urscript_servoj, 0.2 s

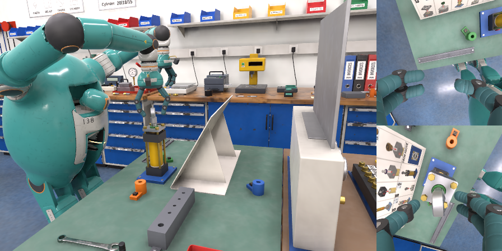R joints 114 39 -84 98 110 -83 -124, 402 2 254, 0 0 -100, -91 -42 0, 56, tips 0 -39 146, 12 31 147, -12 35 147. L joints 122 92 -94 126 -63 88 -49, 331 277 306, 0 0 -100, -25 -97 0, 41, tips 0 30 129, 12 -28 130, -12 -28 130. Torso joints 483. Base. Camera 850 -850 457, -33 91 -26, 94 33 -4
servoj([1.9955, 0.6864, -1.4700, 1.7110, 1.9252, -1.4420, -2.1651]) # right
rq_move(143) # right
set_thumb([0.000, -0.039, 0.146]) # right
set_index([0.012, 0.031, 0.147]) # right
set_middle([-0.012, 0.035, 0.147]) # right
servoj([2.1312, 1.6129, -1.6388, 2.1944, -1.1031, 1.5433, -0.8572]) # left
rq_move(172) # left
set_thumb([0.000, 0.030, 0.129]) # left
set_index([0.012, -0.028, 0.130]) # left
set_middle([-0.012, -0.028, 0.130]) # left
set_torso([0.483])
set_base([0.000, 0.000, 0.0000])

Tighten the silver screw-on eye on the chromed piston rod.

rq_move(161) # right
set_thumb([0.000, -0.034, 0.146]) # right
set_index([0.012, 0.026, 0.147]) # right
set_middle([-0.012, 0.030, 0.147]) # right
set_middle([-0.012, -0.029, 0.130]) # left
